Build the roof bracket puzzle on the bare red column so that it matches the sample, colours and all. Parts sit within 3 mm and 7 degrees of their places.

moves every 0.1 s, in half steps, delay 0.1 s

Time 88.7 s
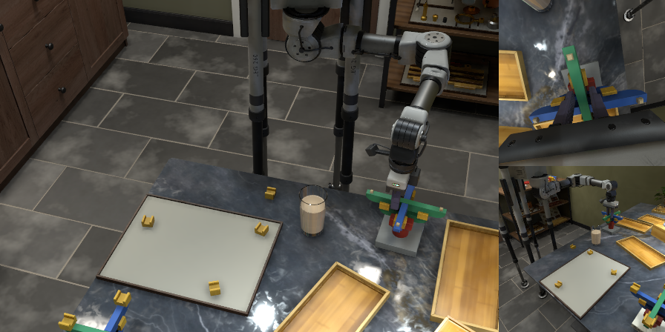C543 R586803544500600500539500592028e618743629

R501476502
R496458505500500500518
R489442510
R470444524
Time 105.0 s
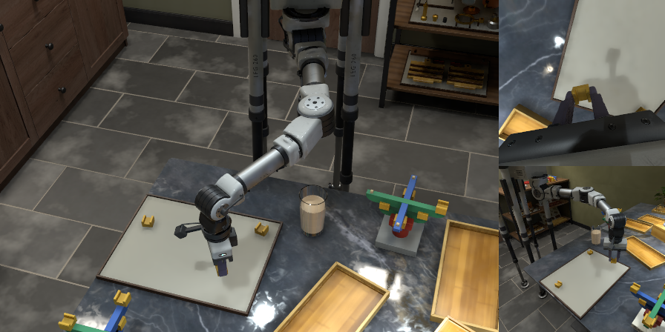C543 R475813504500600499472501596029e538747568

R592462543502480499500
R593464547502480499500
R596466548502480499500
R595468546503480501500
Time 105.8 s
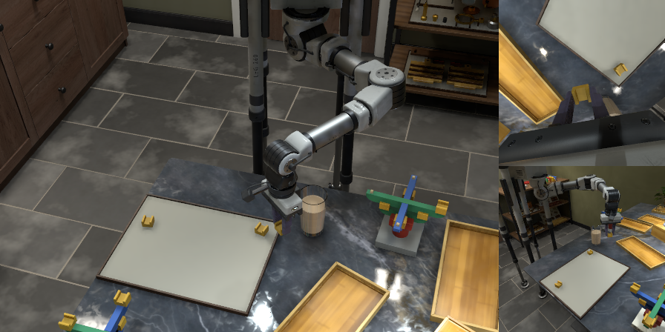C543 R514798523500600499446500584029e581737583

R598476542500480500500
R599478544502480499500
R597478545503480501500
R597478545502480499500
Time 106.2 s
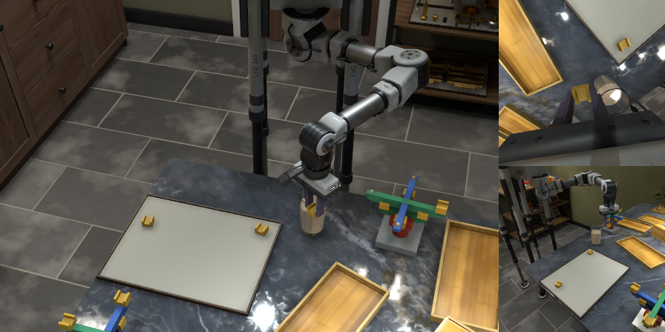C543 R535793532500600499434501575029e598734597

R597480545502480499500
R596482543500480500500
R597484545500480500500
R597486545502480499500e542500582
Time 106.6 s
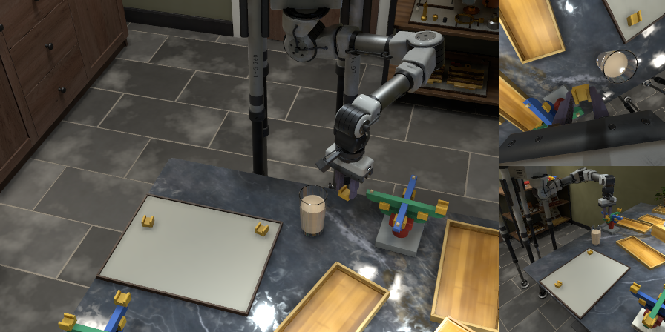C543 R558788543500600499422500563029e612730619

R595486546502480499500
R594488544500480500500
R598492547500480500500
R599498548502480499500
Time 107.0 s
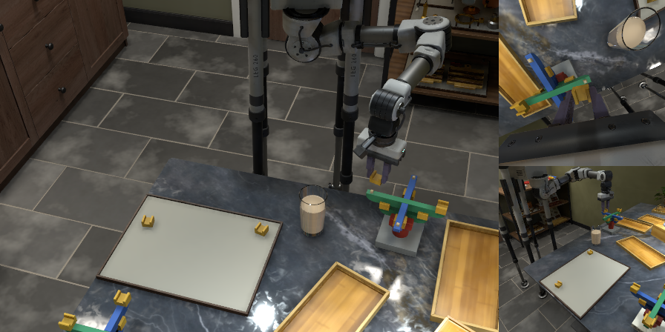C543 R578785553500600499414500551029e619731636

R594504544502482499500
R586512537500484500500
R560528526500490500500
R535542516
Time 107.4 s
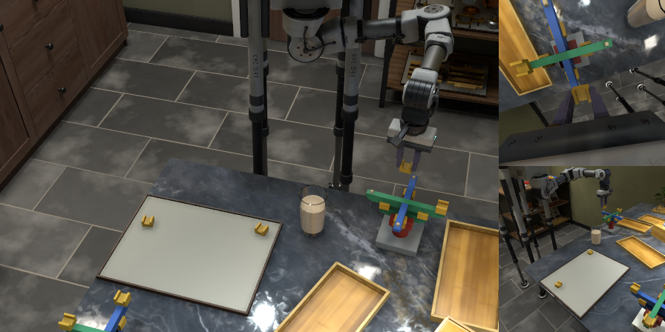C543 R597787562500600500408500539029e622733650

R514538506
R504524503
hold
R500502500
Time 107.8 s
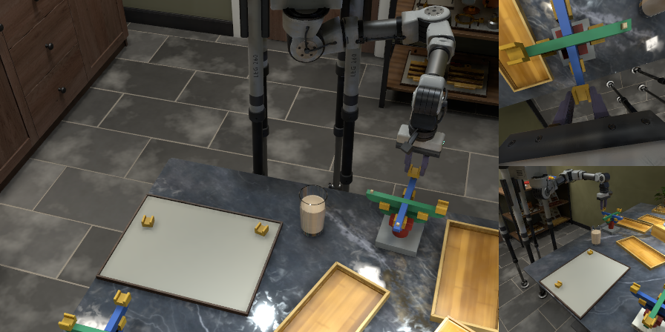C543 R600793563500600500408500539029e622735651

hold
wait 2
R500506500500498500500
R500510500
R500512500500498500500
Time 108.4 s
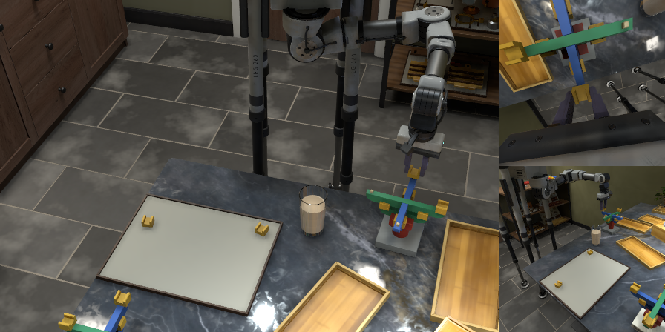C543 R600794563500600500408500538029e622735651

R500512500
R500510500
R502506499
hold
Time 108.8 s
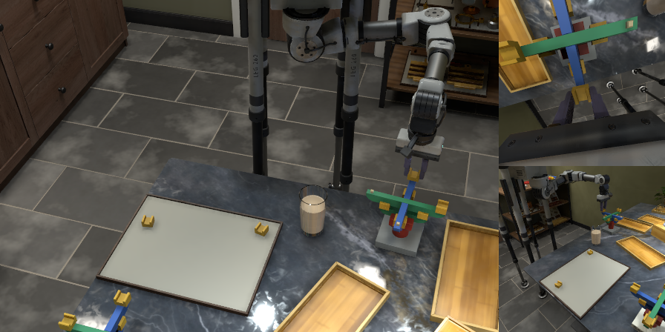C543 R600796563500600500407500538029e622737651

hold
hold
R500502500500500500515
R500502500500500500513
hold
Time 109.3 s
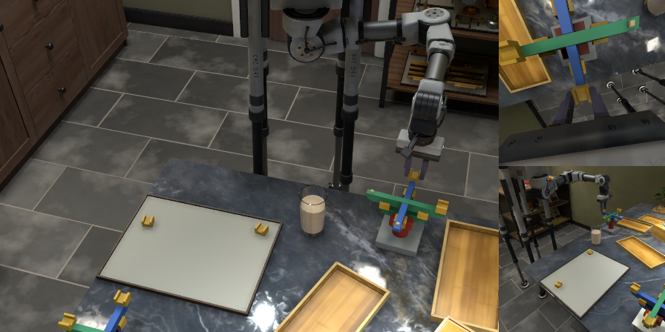C543 R601797563500600500407500538029e622737651

R500500500
hold
hold
R500490500500500500504
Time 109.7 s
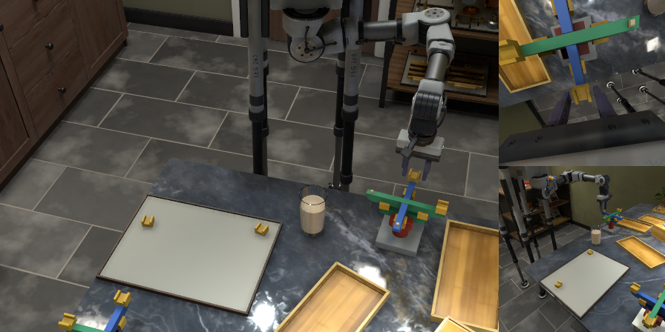C543 R600797563500600500407500538042e622737651

R500474500
R487458497
R463446494
R434450489500502500500
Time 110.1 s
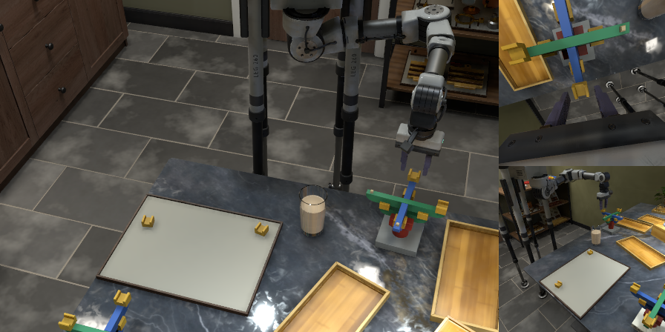C543 R597789562500600500407500537046e622732649

R408468486500504500500
R396488486500504500500
R391500484500504500500
R389506485500504500500e483498432
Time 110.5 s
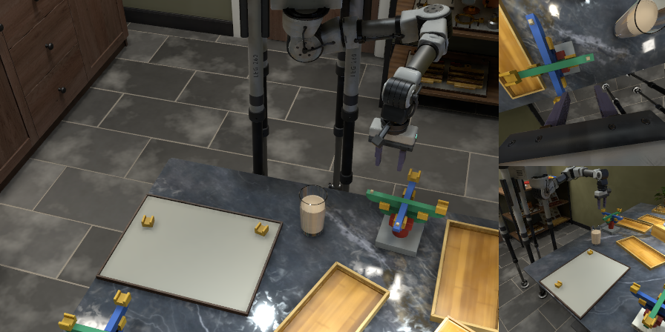C543 R579785560500600500408501540046e620729642

R387510490501504502500
R389512489501504502500
R391512484500504500500
R391512484500504500500
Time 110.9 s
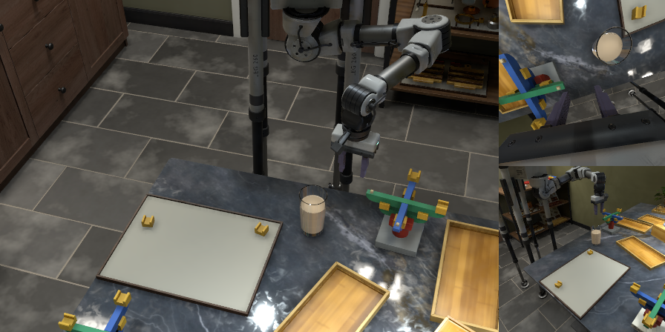C543 R555787557500600500409500542046e615728627

R390512486
R391510488498504501500
R391510488498504501500
R392518486501504502500
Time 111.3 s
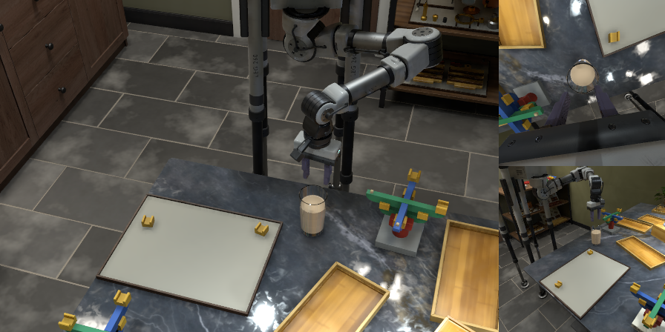C543 R532789554501600500411501545046e606727609

R393528485501504502500
R399542486498504501500
R407558489498504501500
R421574491500504500500
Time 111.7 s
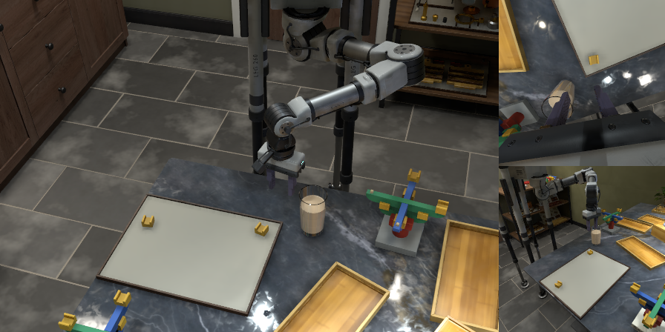C543 R510796550500600500412500547046e592728593

R440588492500504500500e453552457
R462590495
R481582498
R493564499498502501500
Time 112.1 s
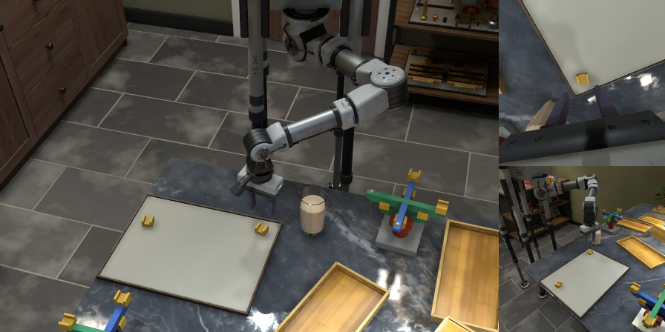C543 R498815549501600500413501549046e581738583

R500542500
R500522500
hold
hold
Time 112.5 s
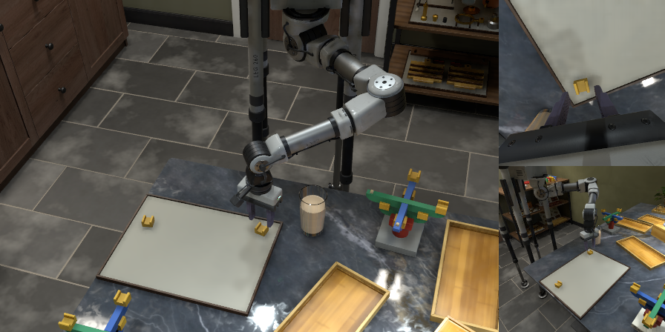C543 R498823549500600500413500550046e580743581

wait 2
R500510500
R500522500
R500532500
R500536500501498502461
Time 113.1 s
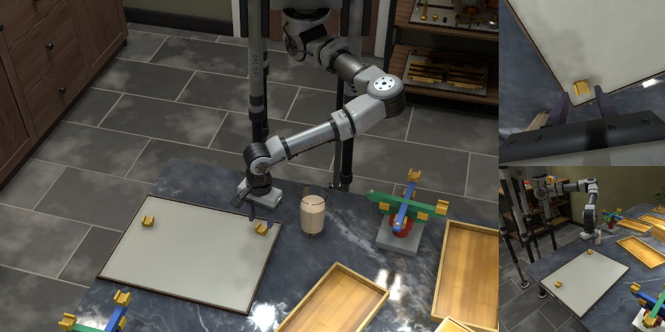C543 R498825549500600500413501550046e579744581

R500530500
R501520502500500500500
R500510500
hold
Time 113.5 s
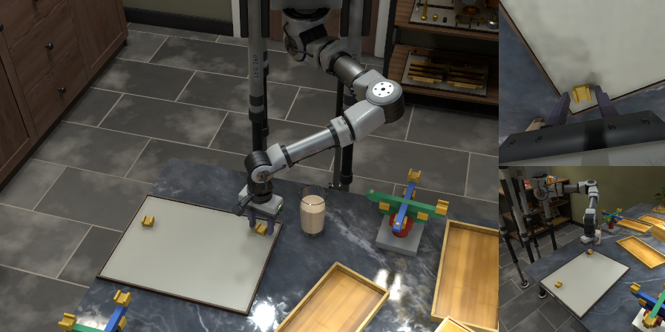C543 R498831549500600500413500549041e579748581

R500500500
R500500500500500500490
R500500500500500500490
R500498500500500500490
R500492500
R500480500
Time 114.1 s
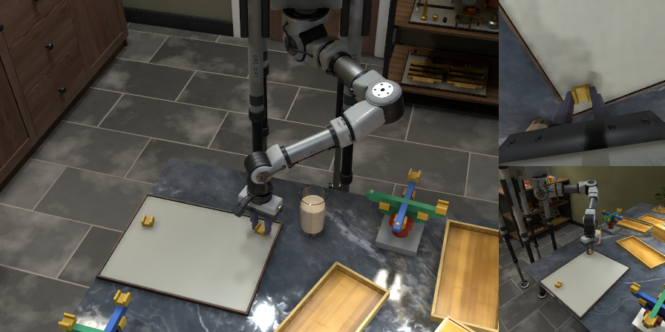C543 R498831549500600500413500550030e579748581

R500466500
R501456502
R501464502
R498478501
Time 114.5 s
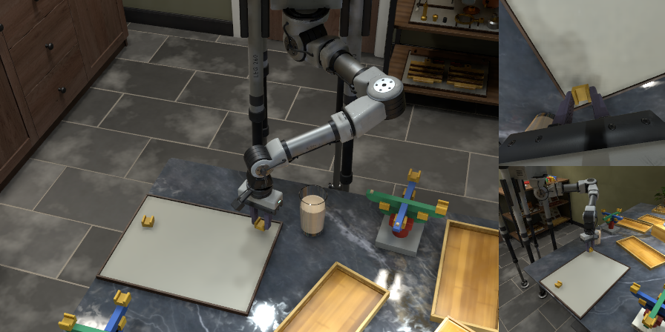C543 R498825549500600500413500550030e580744581

hold
R500496500
hold
hold
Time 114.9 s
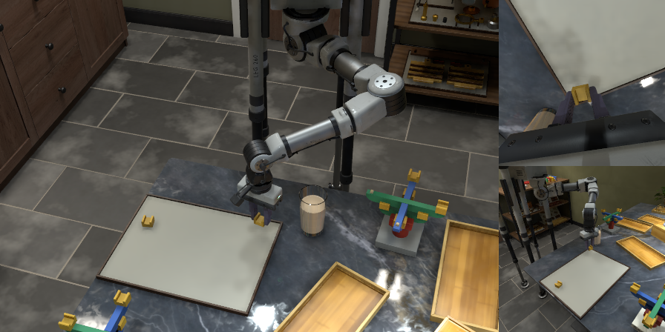C543 R498822549500600500413500550030e580743581

R504484495
R512468489500498500500
R534452474
R557444458500496500500
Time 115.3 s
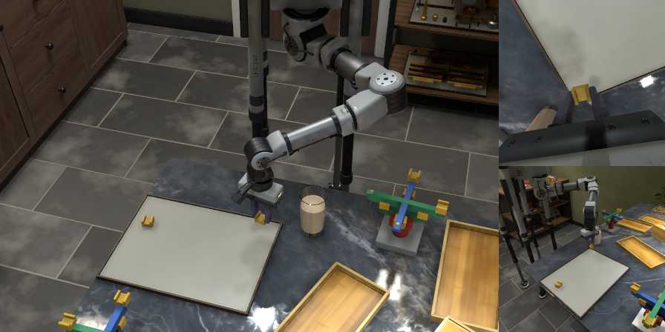C543 R499818548500600500413500549030e581741582

R573444445500496500500
R579452439500496500500
R585458437500496500500
R588460439500496500500
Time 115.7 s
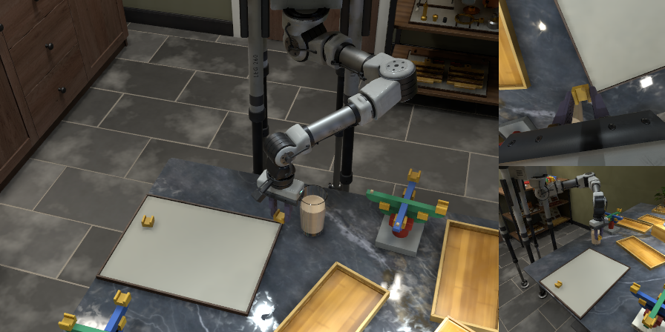C543 R513807538500600500412500547030e588735588

R592462447499496498500
R595462454499496498500
R600460463500496500500
R604460472500496500500
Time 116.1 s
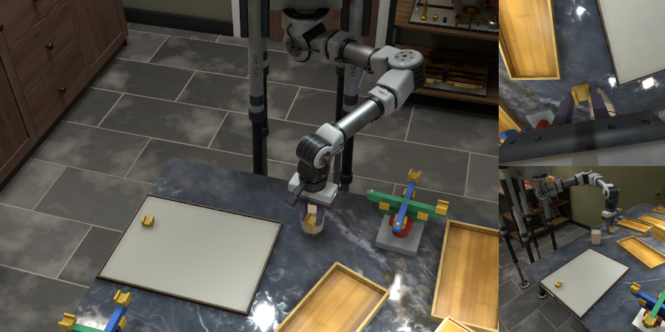C543 R533799526500600500410500544030e593732593

R607462481500496500500
R608464488500496500500e531494534
R610466491499496498500e529496535
R612472495501496497500
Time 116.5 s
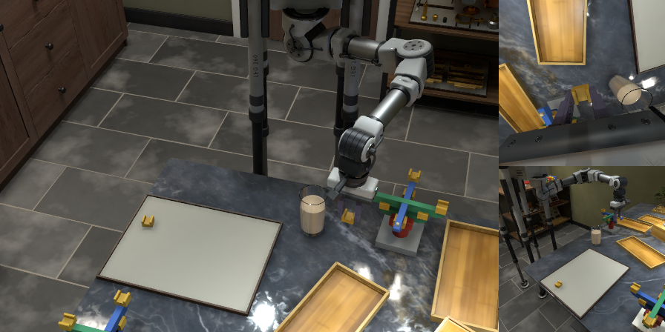C543 R558789521499600500409499541030e602730603

R610482496502496499500
R602498497500496500500
R572526499
R538544501
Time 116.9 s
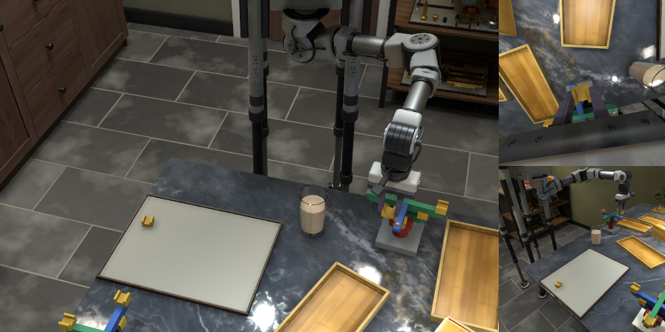C543 R581787521500600500408500538030e606731608

R513540500
R503526501
hold
hold
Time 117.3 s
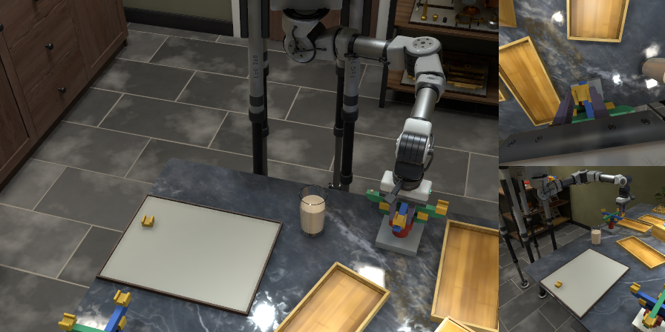C543 R584794521500600500408500539030e607734608

hold
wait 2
R497504499
R496508500
R496512502
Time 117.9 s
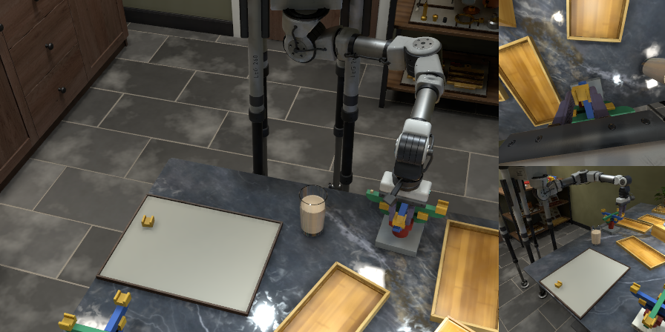C543 R584794521500600500408500539030e607734608

R499512503
R499510503
R498506501
hold
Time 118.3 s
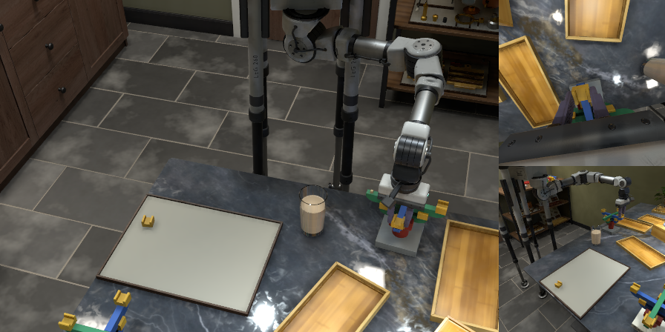C543 R583797521500600500408500539030e607735609

hold
hold
R500500500500500500514
R500500500500500500513
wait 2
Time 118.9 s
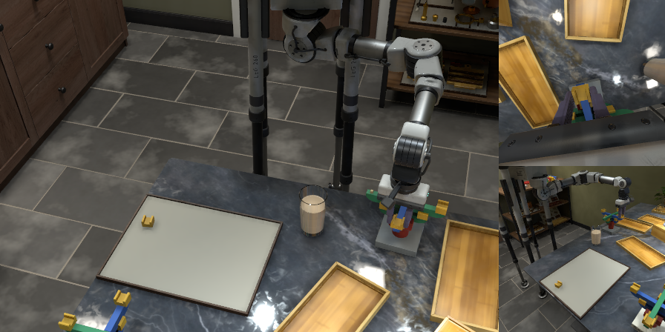C543 R583797521500600500408500539038e607735609

hold
hold
R500492500500500500503
R500474500
R484460504
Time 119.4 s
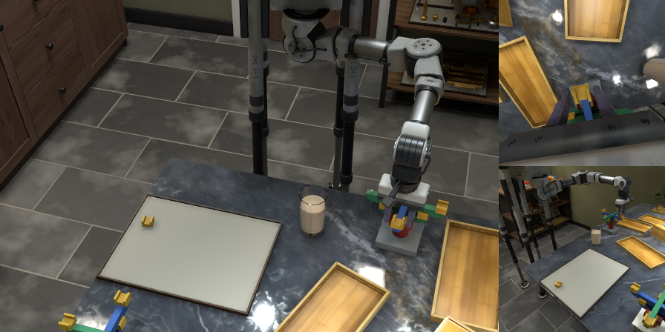C543 R583796521500600500408500539043e607735609

R456456511500498500500
R426466518
R403484525500496500500
R390500527500494500500
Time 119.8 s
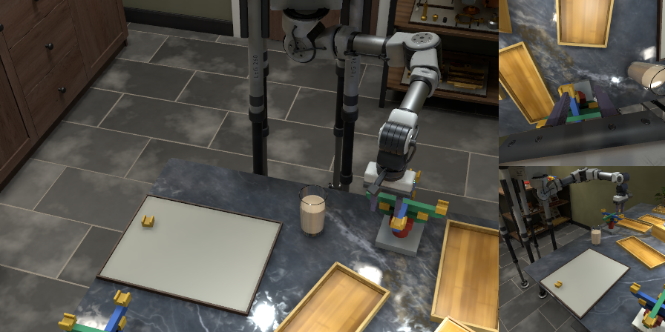C543 R572788524500600500407500538046e606730608

R387512526500494500500
R389518525500496500500
R392520526501496502500
R390518527501494502500
